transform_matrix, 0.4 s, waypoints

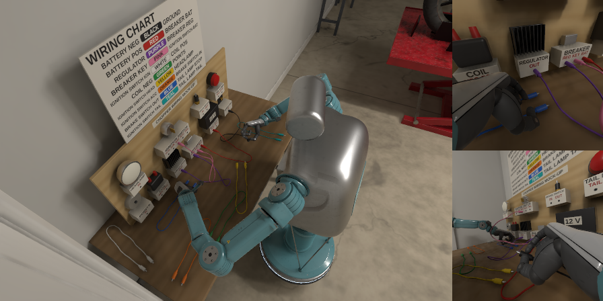R 412 -120 891, -13 87 -47, 83 36 43, 2, tips 20 34 106, 19 57 109, 6 44 65. L 552 227 830, 0 -58 -82, -100 0 0, 11, tips 18 -29 106, 18 -65 107, 6 -44 74. Base. Camera 15 678 1927, 35 -52 -78, -87 -49 -6
right matrix: -0.544 0.829 -0.128 0.412 0.338 0.356 0.871 -0.120 0.768 0.431 -0.474 0.891; gripper: 0.002; thumb: 0.020 0.034 0.106; index: 0.019 0.057 0.109; middle: 0.006 0.044 0.065
left matrix: 0.000 -1.000 -0.002 0.552 -0.818 0.001 -0.575 0.227 0.575 0.001 -0.818 0.830; gripper: 0.011; thumb: 0.018 -0.029 0.106; index: 0.018 -0.065 0.107; middle: 0.006 -0.044 0.074
base: 0.000 0.000 0.000

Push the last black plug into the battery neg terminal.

right matrix: -0.399 0.916 0.032 0.443 0.315 0.104 0.943 -0.105 0.861 0.386 -0.330 0.900; gripper: 0.001; thumb: 0.020 0.038 0.104; index: 0.019 0.053 0.107; middle: 0.006 0.045 0.064
left matrix: -0.002 -1.000 0.004 0.552 -0.817 -0.001 -0.576 0.226 0.576 -0.005 -0.817 0.830; gripper: 0.010; index: 0.017 -0.064 0.108
